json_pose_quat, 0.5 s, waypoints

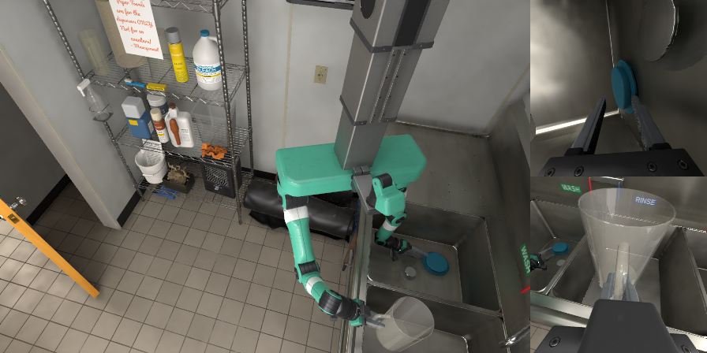R 448 31 1010, 20 78 -59, 97 -25 0, 13. L 76 520 619, 42 86 -29, -13 -26 -96, 44. Base. Camera 728 -422 2222, -63 10 -77, 16 99 0
{"right": {"position": [0.448, 0.031, 1.010], "rotation": [0.278, -0.705, -0.544, -0.359], "gripper": 0.013}, "left": {"position": [0.076, 0.520, 0.619], "rotation": [0.579, -0.784, 0.179, -0.133], "gripper": 0.044}, "base": [0.000, 0.000, 0.000]}

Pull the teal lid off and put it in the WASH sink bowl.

{"right": {"position": [0.449, 0.031, 1.080], "rotation": [0.280, -0.704, -0.543, -0.361], "gripper": 0.000}, "left": {"position": [0.082, 0.520, 0.696], "rotation": [0.583, -0.778, 0.193, -0.137]}}
